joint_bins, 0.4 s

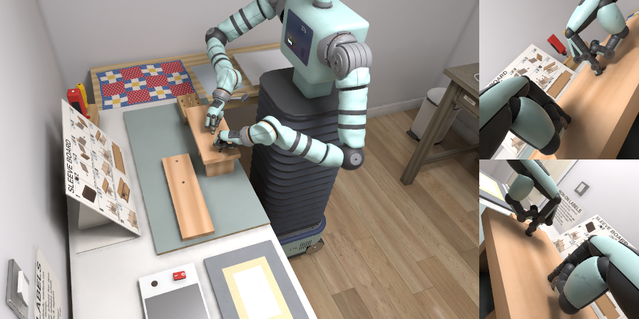R joints 53 25 -73 105 25 -60 81, 408 98 988, 22 30 -93, 72 59 36, 0, tips 18 37 67, 14 41 105, 5 37 62. L joints 1 33 -11 123 57 -62 17, 409 191 989, 28 -25 -93, -83 43 -36, 0, tips 18 -37 68, 15 -39 104, 5 -37 62. Torso joints 369. Base. Camera 716 1077 1867, -28 -65 -70, -94 35 5

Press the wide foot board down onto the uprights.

128 128 128 126 128 129 128 1 128 128 128 128 128 128 128 128 128 129 128 128 126 128 129 127 0 128 128 128 128 128 128 128 128 128 128 128 128 128
